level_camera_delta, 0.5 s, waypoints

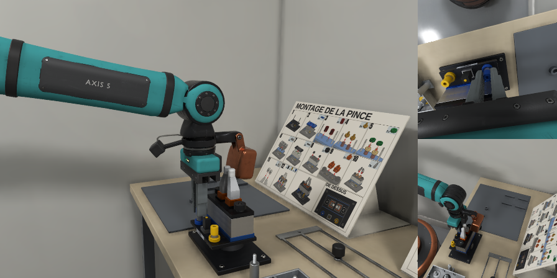R -22 282 674, 0 100 0, -37 0 93, 13. Camera 364, 0 19 98, 100 1 0

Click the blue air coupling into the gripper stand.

R500510500500500500487
